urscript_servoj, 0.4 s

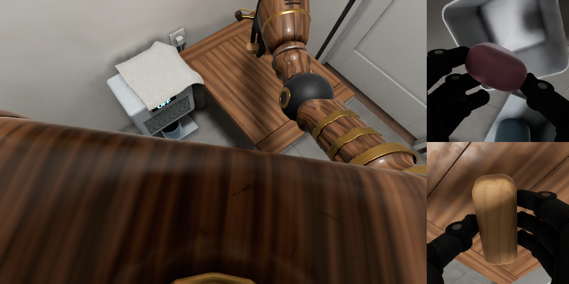R joints 53 -16 44 -10 -97 7, 705 -66 669, 2 0 -100, 100 7 2, 30, tips 0 -25 145, 23 23 146, 0 23 146, -23 23 146. L joints -3 26 44 43 -55 -149, 268 478 261, -8 -14 -99, 48 86 -16, 31, tips 0 28 144, 23 -33 147, 0 -21 146, -23 -15 144. Torso joints 553. Head 8 69. Camera 106 8 1251, 36 5 -93, 15 -99 0
servoj([0.9314, -0.2771, 0.7648, -0.1720, -1.6929, 0.1296]) # right
rq_move(194) # right
set_thumb([0.000, -0.025, 0.145]) # right
set_index([0.023, 0.023, 0.146]) # right
set_middle([0.000, 0.023, 0.146]) # right
set_ring([-0.023, 0.023, 0.146]) # right
servoj([-0.0513, 0.4533, 0.7674, 0.7559, -0.9575, -2.5938]) # left
rq_move(192) # left
set_thumb([0.000, 0.028, 0.144]) # left
set_index([0.023, -0.033, 0.147]) # left
set_middle([0.000, -0.021, 0.146]) # left
set_ring([-0.023, -0.015, 0.144]) # left
set_torso([0.553])
set_head([0.1470, 1.2000])

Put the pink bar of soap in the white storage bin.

servoj([0.9347, -0.2778, 0.7668, -0.1721, -1.6983, 0.1302]) # right
rq_move(224) # right
set_thumb([0.000, -0.004, 0.137]) # right
set_index([0.023, 0.011, 0.143]) # right
set_middle([0.000, 0.012, 0.143]) # right
set_ring([-0.023, 0.011, 0.143]) # right
servoj([-0.0635, 0.4566, 0.7932, 0.7529, -0.9683, -2.5800]) # left
rq_move(222) # left
set_thumb([0.000, 0.010, 0.138]) # left
set_index([0.023, -0.007, 0.139]) # left
set_middle([0.000, -0.019, 0.146]) # left
set_torso([0.539])
